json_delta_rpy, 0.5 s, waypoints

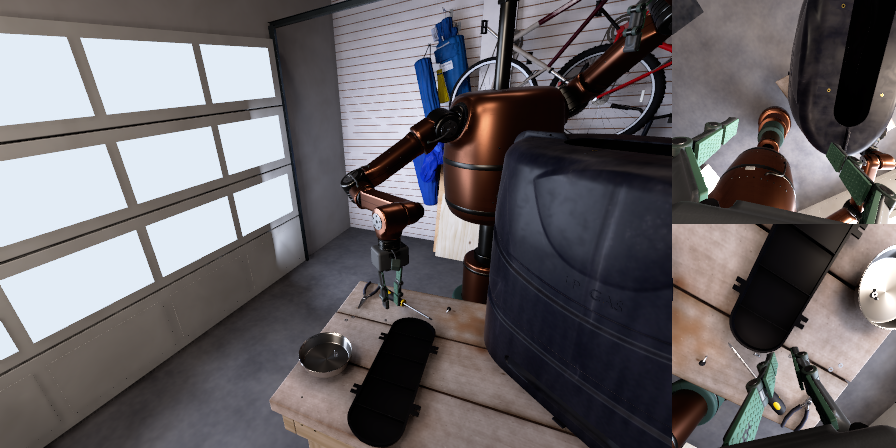R 356 -581 1055, 0 0 -100, 12 -99 0, 26. L 510 -16 1671, 0 0 -100, 0 -100 0, 138. Camera 1146 -848 1656, -91 14 -38, 19 98 -10

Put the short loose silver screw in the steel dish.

{"right": {"position": {"x": -24.4, "y": 65.9, "z": -37.8}, "rotation": {"roll": 0.4, "pitch": 0.2, "yaw": -2.2}}, "left": {"position": {"x": -0.1, "y": 0.2, "z": 0.1}, "rotation": {"roll": 0.0, "pitch": -0.1, "yaw": 0.0}}}
